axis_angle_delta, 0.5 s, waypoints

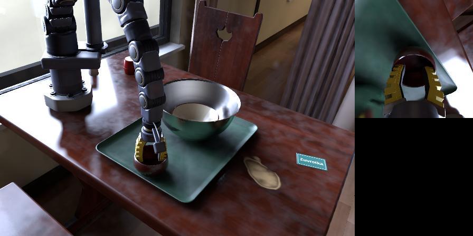R 385 259 49, 1 1 -100, 0 -100 -1, 39. Camera 993 192 576, -82 17 -55, 16 98 7

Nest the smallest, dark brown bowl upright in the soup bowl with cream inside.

position: 0.0 -0.1 -0.2; gripper: 5.9
